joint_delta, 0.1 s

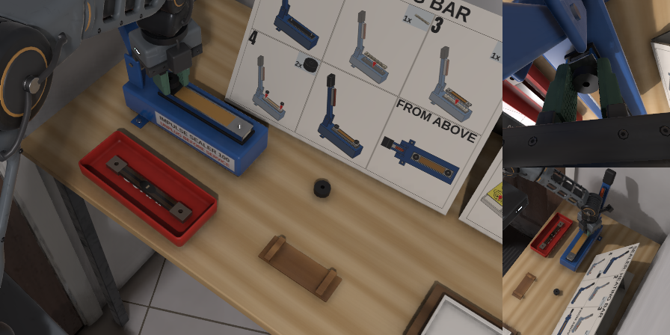R joints -18 33 85 0 61 -59, 552 162 95, 1 1 -100, 97 -23 0, 24. Torso joints 405. Camera 106 -375 815, 45 37 -81, 65 -76 2

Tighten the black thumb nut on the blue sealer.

R500499504497496762514
